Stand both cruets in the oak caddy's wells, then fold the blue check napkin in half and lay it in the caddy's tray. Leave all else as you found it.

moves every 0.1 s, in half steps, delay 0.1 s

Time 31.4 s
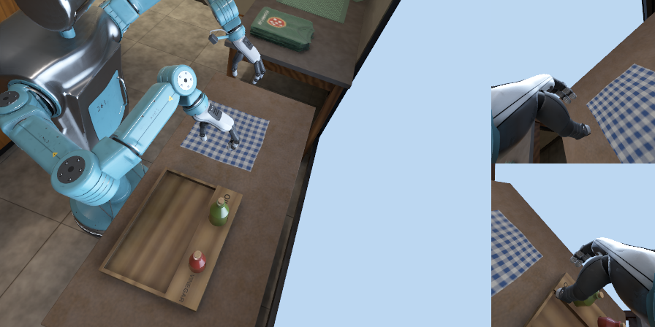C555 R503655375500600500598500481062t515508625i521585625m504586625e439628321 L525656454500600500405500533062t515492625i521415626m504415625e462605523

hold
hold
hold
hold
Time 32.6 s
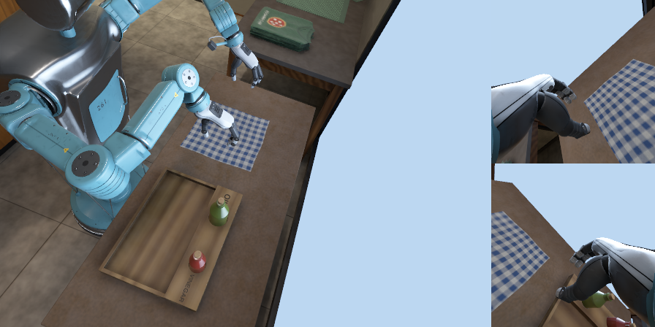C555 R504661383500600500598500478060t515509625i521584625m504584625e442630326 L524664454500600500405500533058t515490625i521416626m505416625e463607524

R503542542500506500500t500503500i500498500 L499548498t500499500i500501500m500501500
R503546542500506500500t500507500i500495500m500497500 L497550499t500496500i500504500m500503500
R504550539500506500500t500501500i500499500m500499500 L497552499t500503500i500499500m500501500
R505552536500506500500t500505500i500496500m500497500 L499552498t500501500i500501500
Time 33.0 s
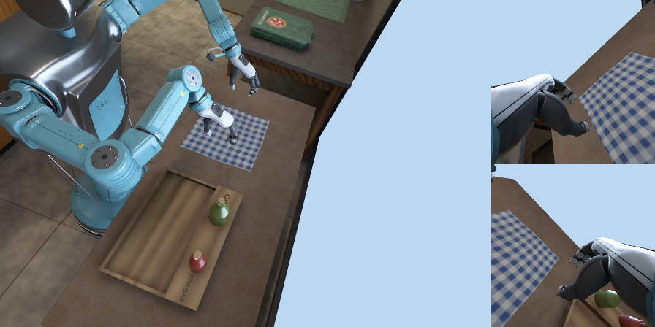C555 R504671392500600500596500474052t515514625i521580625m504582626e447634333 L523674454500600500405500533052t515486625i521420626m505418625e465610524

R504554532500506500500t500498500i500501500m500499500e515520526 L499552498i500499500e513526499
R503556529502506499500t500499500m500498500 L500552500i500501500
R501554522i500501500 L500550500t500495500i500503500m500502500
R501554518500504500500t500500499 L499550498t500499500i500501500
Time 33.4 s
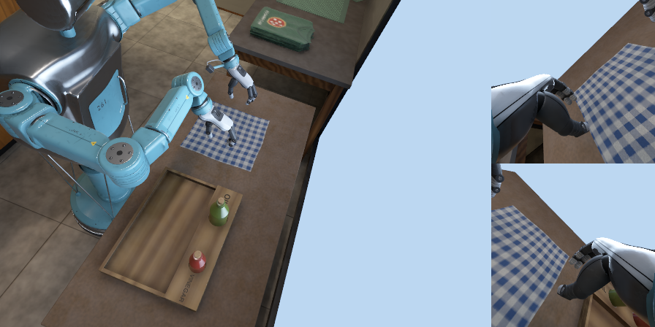C555 R505682399500600500595500469052t515514625i521580625m504580626e451639339 L523685454500600500405500533053t515487625i521420626m505419625e467615524

R502554512t500501500i500499500 L500548500t500496500i500503500
R504552511i500499500 L501546502t500500499i500501500
R503550510t500504500i500497500m500498500 L500542500i500500499
R502546508t500501500i500499500m500499500e501518506 L500538500t500501500i500499500m500501500
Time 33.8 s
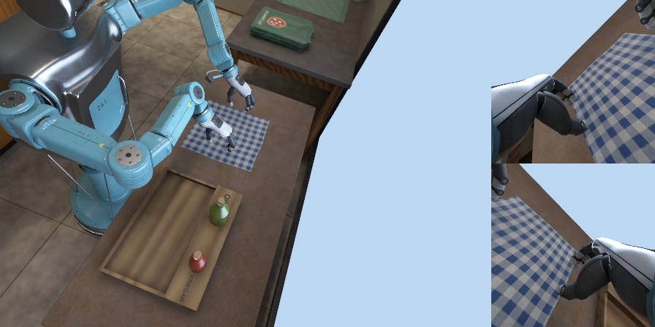C555 R506694402500600500595500468050t515515624i521579625m504580626e452645342 L523695454500600500405500533047t515484624i521422626m505421625e470619523

R500542504m500499500 L500534500
R500534504 L498526501
R499520503 L498514501i500501500
R500506500
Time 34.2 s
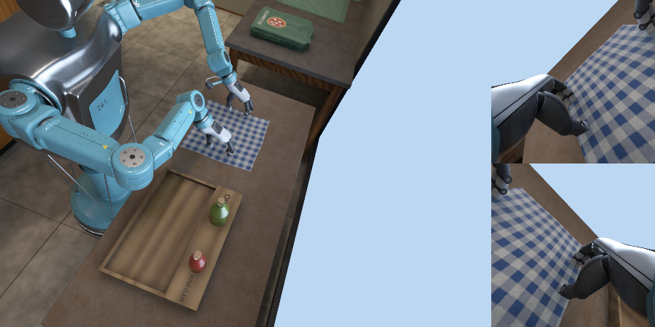C555 R506702403500600500595500468048t515516624i521578625m504579626e452649344 L523702454500600500405500533049t515485625i521421626m505421625e471622522

L500502500
hold
R500500500
hold
R500504500 L500502500
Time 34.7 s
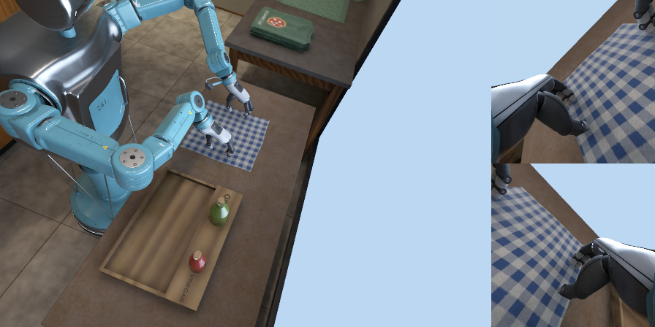C555 R506702403500600500595500468048t515516624i521578625m504579626e452650344 L523702454500600500405500533048t515485625i521422625m505421625e471623522

R500512500 L500508500
R500514500 L500512500
R500512500 L500510500
R498508501 L500508500
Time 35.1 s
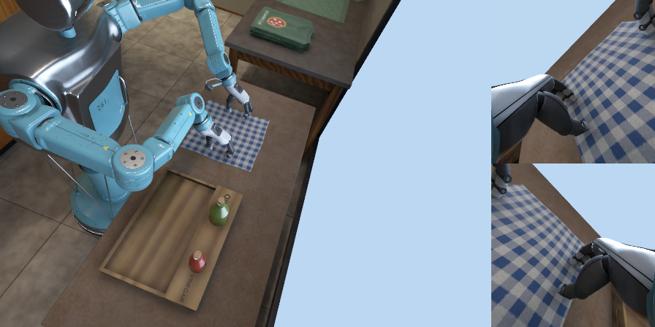C555 R506704403500600500595500468048t515516624i521578625m504579626e452651344 L523704454500600500405500533048t515485625i521422625m505421625e472624522

R498506501
L500504500
Rm500499500 Lm499500500
hold
Rt500499500
hold
Rt500502500i500498500 Lt500497500i500502500m500501500
Rt500510499i500494499m500497499 Lt501490498i500506499m500503499
Rt501517498i500489499m500494499 Lt501483497i500511498m500506499
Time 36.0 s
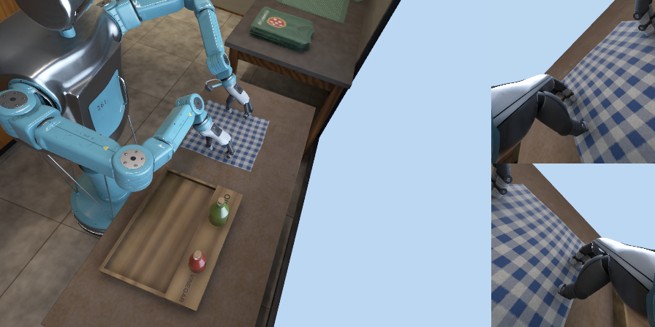C555 R506705403500600500595500468048t515516624i521578625m504579625e452651344 L523704454500600500406500533048t515485625i521422625m504422625e472624521

R500506500t501519497i500489499m500493499 Lt501481497i500511498m500507499
Rt501514497i500493499m500494499 Lt501489498i500507499
Rt500505499m500496500 Lt499511502i500492502m500498501
Rt500498501i500498500m500497500 L498502501
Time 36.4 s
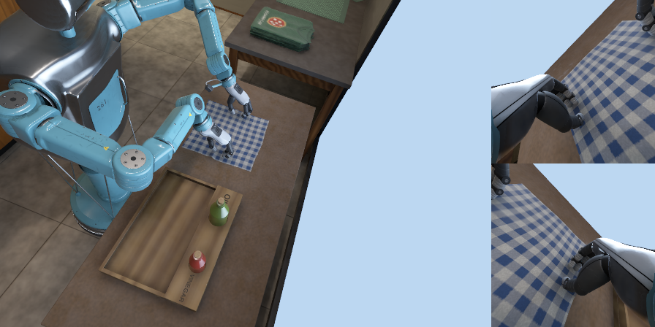C555 R506705403500600500595500468023t516533622i521568624m504572624e452651344 L524705454501600500406500533022t516468622i521434623m504427624e472624521

Rt500496502 Lt499511502i500494501m500499501
Rt500493502i500503501m500500501 Li500496501
Rt499490502i500506501m500503501 Lm501500501
Rt499489501i500507501m500504501 Lt500501501
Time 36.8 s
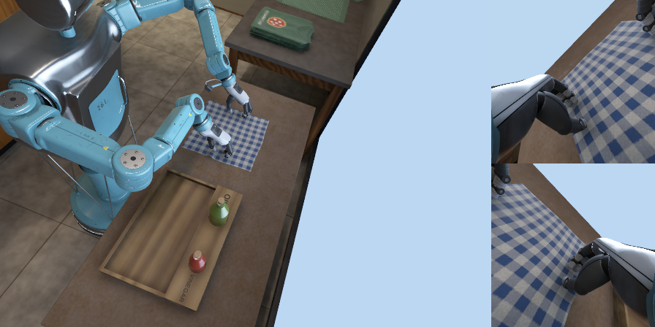C555 R506705403500600500595500468023t516531623i521567624m504570624e452651344 L523704454501600500405501533038t515480624i521427625m504426625e472624521

Rt499488501i500507501m500504501
Rt500489501i500505501m500503501 Li500497500
Rt500490501i500505501m500503501
Rm500503501 Lt501500500m500501500
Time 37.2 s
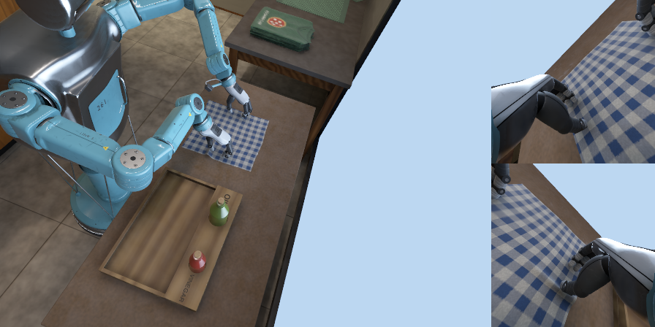C555 R506705403500600500595500468035t515523624i521572625m504572625e452651344 L523704454501600500405501533039t515480625i521426626m505426626e472624521

Rt500492501i501505501m500503501 Lt501500499i500501500
Rt500498500i501501500m500500501 Lt500497499
Rt500499500 Lt501492499i500505499m500503499
Rt500504500i500497500m500499500 Lt501487498i500508499m500504499
Rt500509499i500494499m500498499 Lt501484497i500511498m500506499
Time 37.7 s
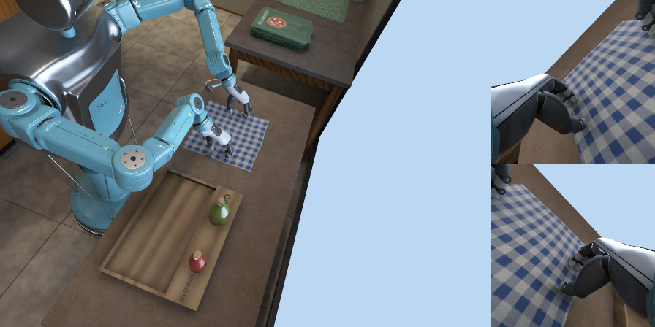C555 R506705403500600500595500468036t515521624i521572625m504572625e452651344 L523704454501600500405501533037t515478624i521425626m504427625e472624521

Lt501487497i500508499
Rt500510498i500494499m500496499 Lt500494499m500504500
Rt501514497i499493499m500495499 Lt499511503i500497501m500499501
Rt501516496i499492498m500495499 Lt499510503i500498501m500501501
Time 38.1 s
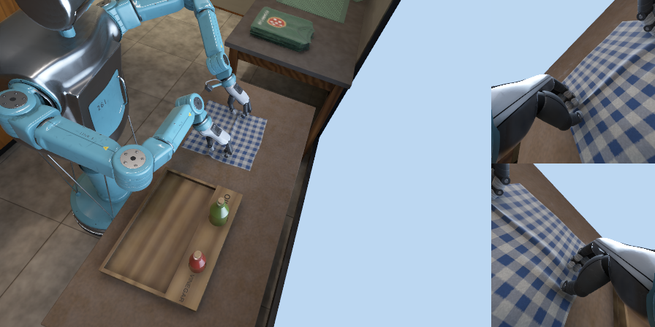C555 R506705403500600500595500468029t515525624i521566624m504570624e452651344 L523705454501600500405501533015t516463621i521434624m504432625e472624521

Rt502518495i499489497m500493499
Rt501510497i500492498 Lt499505501i500498501
Rt499489504i501506503m500501502 Lt500502501i500501501m500502500
Rt499487505i501508503m500503502 Lt500498500i500501500m500501500
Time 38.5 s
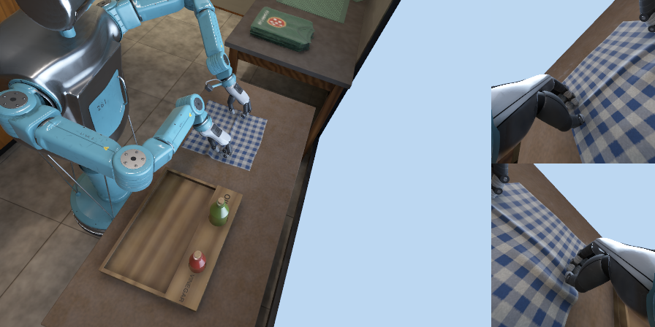C555 R506705403500600500595500468002t517544619i520556622m504564623e452652344 L523704454501600500405501533023t515471624i521433625m504433625e472624521

Rt499486504i500508502m500502502 Lt501491498i500505499m500503499
Ri500507502 Lt501487497i500508498m500504499
Rt499497501i500503501m500499501 Lt501488497i500508498m500504499
Rt500501500i500501500m500501500 Lt501487495i499511496m500505498
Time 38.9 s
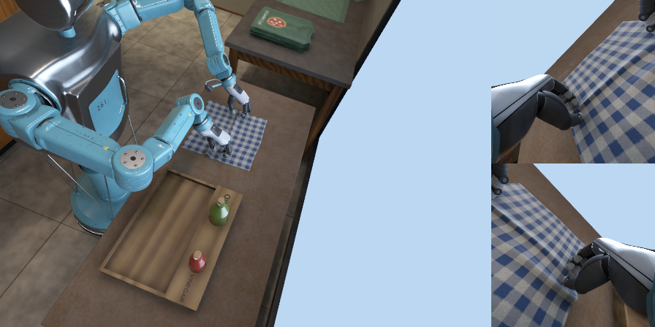C555 R506705403500600500595500468017t516532623i521563625m504564625e452651344 L523704454501600500405501533014t516465623i521436625m504435625e472624521

Rt500507499i500497500m500499500 Lt500492497i500508498m500504499
Rt501511497i500494498m500498499 Lt499512503i500495502m500499501
Rt501514496i500492498m500497499 Li501492503m500499502
Rt502519493i499487495m500494497 Lt499507503i500496501m500498501
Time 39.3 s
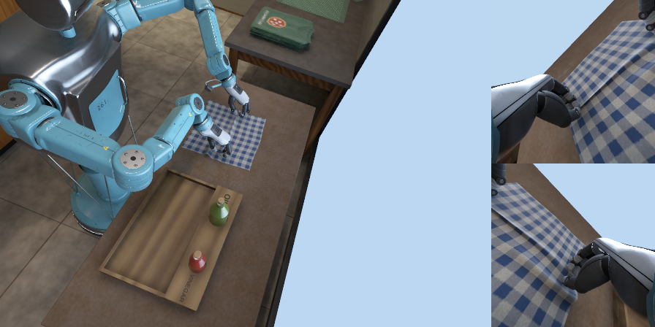C555 R506705403500600500595500468012t516536623i521562625m504563625e452651344 L523705454500600500405500533000t516457620i521443623m505440624e472624521

Rt501514495m500494498 Lt500492498i500502499m500501499
Rt501509497i500494498 Lt501482494i500509497m500504498
Rt499487505i501507503m500505503 Lt502484495i500508498
Rt499486504i501506503m500503503 Lt501493498i500504499m500502500
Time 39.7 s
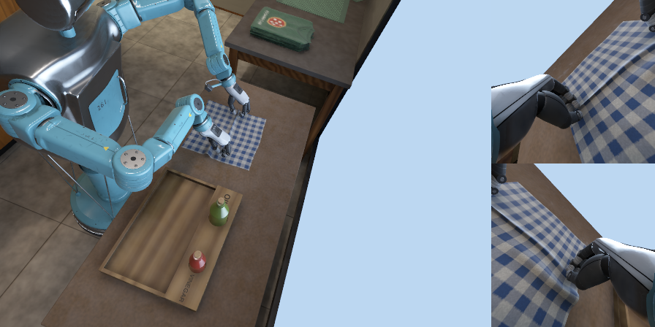C555 R506705403500600500595500468000t516547620i520555623m504557622e452652344 L523705454500600500405500533002t516459621i521443623m505440623e472624521

Ri501507503 Lt501496499
Rt500496501i500504501m500502501 Lt501492497i499507498m500502500
Rt501504500i500501500m500501500
Rt501510498i500497499m500499499
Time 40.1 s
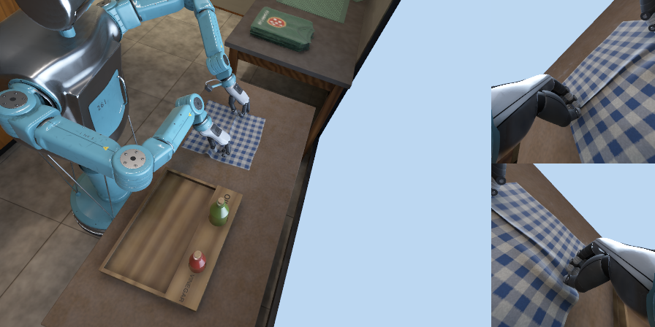C555 R506705403500600500595500468008t515536623i521558624m504560625e452651344 L523705454500600500405500533000t515456621i521443624m505443623e472624521

Rt502514496i500493498m500497499 Lt502493498
Rt503521492i499488496m500494498 Lt502487495i499511496m500503499
Rt502519491i499489495m500494498
Rt502515493i499490496 Lm500503499
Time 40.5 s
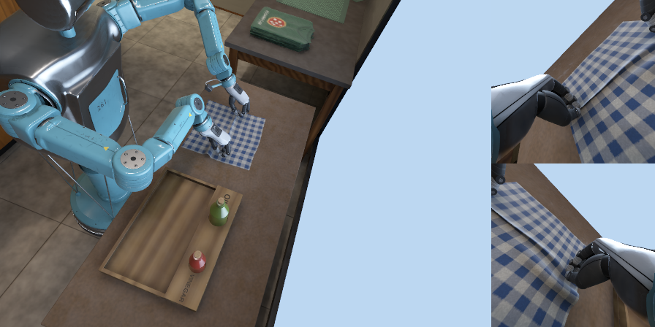C555 R506705403500600500595500468000t516546621i521555624m504557623e452652344 L523705454500600500405500533000t515455621i521444624m505444623e472624521

Rt503512494 Lt503482492i500515494m500505499
Rt501494504i500500502m500500503 Lt504481490i500516493m500506498
Lt504480490
Rt500496503i500499501m500499502 Li498516493m500506498
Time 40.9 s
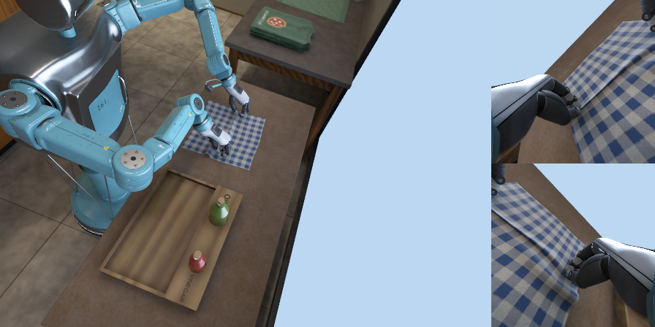C555 R506705403500600500595500468000t515545623i521554624m504555624e452652344 L523704454500600500405500533000t515453621i522445624m504446623e472624521

Rt500502501i500497501m500496501
Rt500503500i500496500m500495500
Rt501504500i500495500m500495500 Li499513494m501505497
Rt501505499m500498499
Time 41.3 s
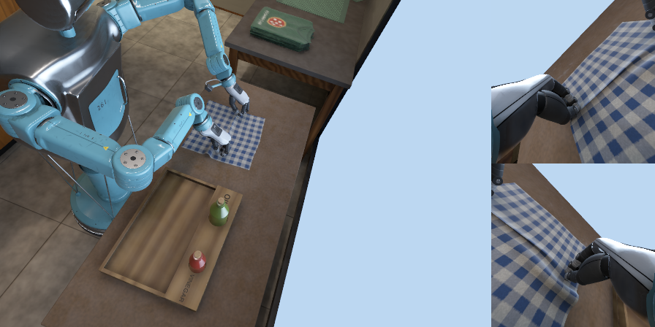C555 R506704403500600500595500468000t514543625i521553626m504552626e452651344 L523705454500600500405500533000t514450619i520448623m504447623e472624521

Rt502515494i499488495m500495497
Rt503526488i498481491m500491495
Rt504530485i498479490m501490495
Rt505528486
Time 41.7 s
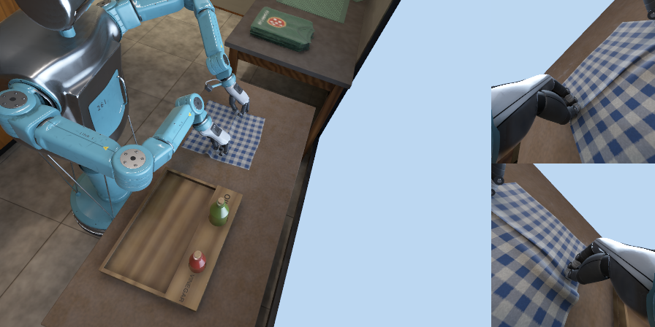C555 R506705403500600500595500468000t513547623i522549625m504549624e452651344 L523705454500600500405500533000t515450619i521449623m505447623e472624521

Ri497483491 Lt504484492
Rt505524487
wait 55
R500492500
R500482500i497484492
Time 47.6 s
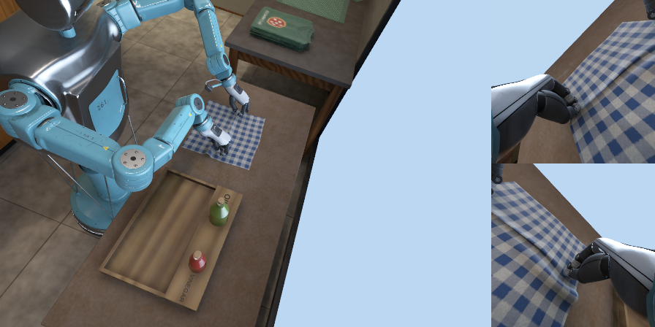C555 R506705403500600500595500468000t514549623i522547624m506549625e452651344 L523704454500600500405500533000t515449620i521449623m505447623e472624521

R503474501501500497500t503514493i498491495m499496497
R505476504500500496500t502502498i499498498m499499498
R505482504t501487502i501512502m498508501
R503490501t501491502i500505501m499503501
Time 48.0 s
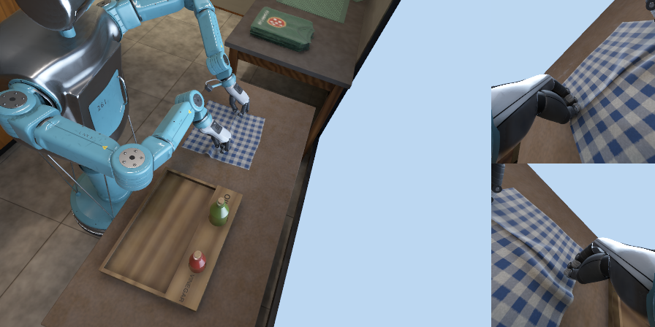C555 R506700403501600500595499468000t514549623i522549624m505550624e452650344 L523704454500600500405500533000t515449620i521449623m505447623e472624521

R502496499t501487502i500508501m499508501
Rt501486501i499510500m500511500
Rt500483500i499515500m500515500
Rt500481500i499518500m500516500
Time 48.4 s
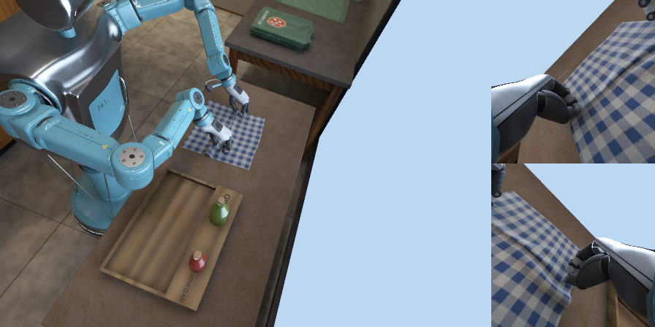C555 R507699403502600500595498468008t515536624i522558626m504559625e453649344 L523704454500600500405500533000t515449620i521449623m505447623e472624521

Rt500481500i500518500m500518500
Rt500481500i500518500m500519500
Rt500481500i500518500m500518500
Rt500484500i500515500m500516500
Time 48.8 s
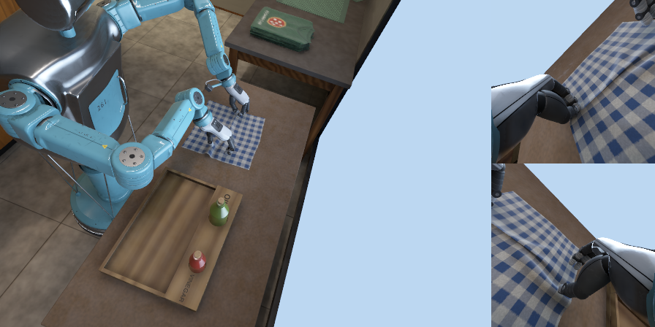C555 R507699403502600500595498468052t515514625i521580626m504580625e453649344 L523704454500600500405500533000t515449620i521449623m505447623e472624521

hold
hold
hold
R500502500
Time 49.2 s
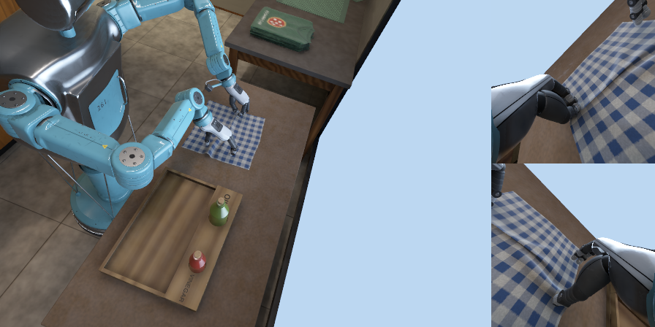C555 R507699403502600500595498468083t515498625i521595626m504596625e453649344 L523704454500600500405500533000t515449620i521449623m505447623e472624521

R500510500
R500518500
R500520500
R500520500
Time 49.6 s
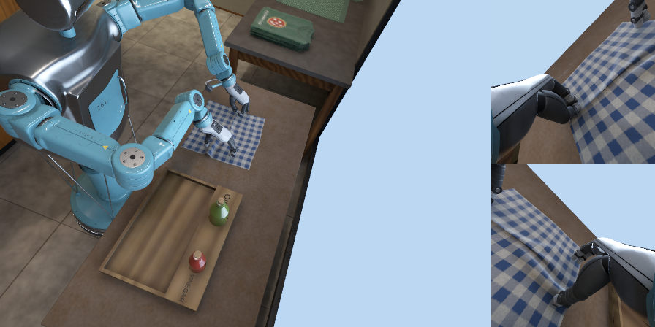C555 R506702403502600500595498468083t515498625i521595626m504596625e452650344 L523704454500600500405500533000t515449620i521449623m505447623e472624521

R500516500e501500502
R500512500
R501506502
R500506500
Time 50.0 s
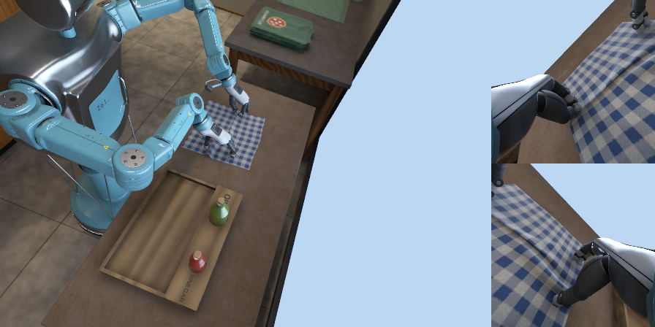C555 R506705403502600500595498468083t515498625i521595626m504596625e452651344 L523704454500600500405500533000t515449620i521449623m505447623e472624521

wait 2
Ri500501500
Rt501508501i500496500m500497500
Rt501517501i499490501m500494500
Rt501523501i499487501m500492500
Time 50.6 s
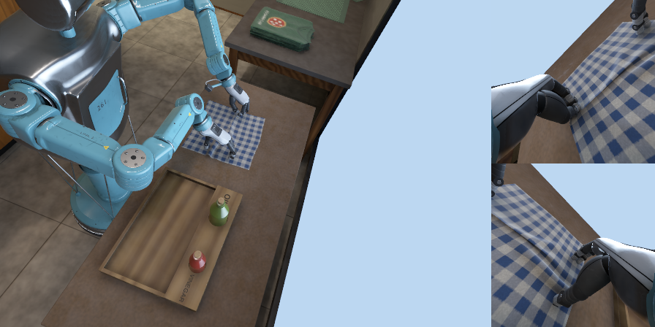C555 R506705403501600500595499468081t515499625i521593626m504595625e452651344 L523704454500600500405500533000t515449620i521449623m505447623e472624521

Rt502528499i499485500m500491499
R503504498t501522498i500490499m500493499 Lm500506497
Rt500489498i501510498m500504500
Ri501512499m500505501
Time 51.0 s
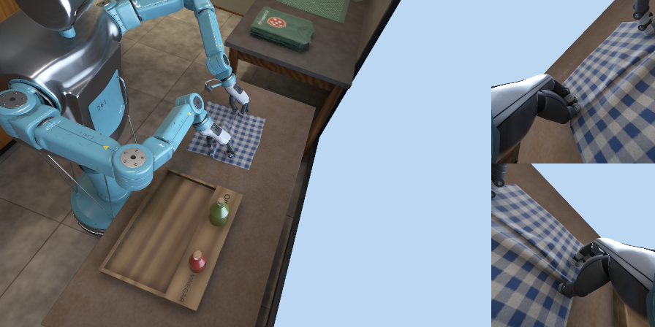C555 R506704403501600500595499468046t516520625i520578626m504585624e452651344 L523705454500600500405500533000t515449620i521449623m504447623e472624521

Rt500477499
Rt500483498
Rt500489498
Rt500504500i500498500m500499500
